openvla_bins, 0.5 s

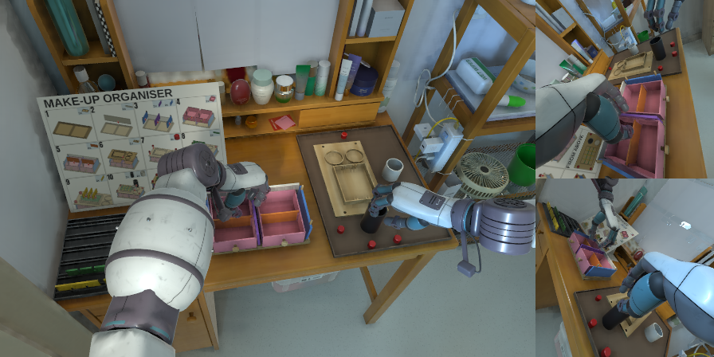R 267 83 855, -25 29 92, -73 -68 2, 16, tips 21 40 153, 30 76 155, 6 77 154. L -50 63 890, -3 58 81, -73 54 -41, 34, tips 21 -31 153, 30 -85 154, 6 -86 155. Base. Camera 1605, 4 -61 -79

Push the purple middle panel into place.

128 128 128 128 128 128 34 128 128 128 128 128 128 128 128 128 138 125 128 124 168 187 74 128 128 128 128 128 128 128 128 128 128 128 128
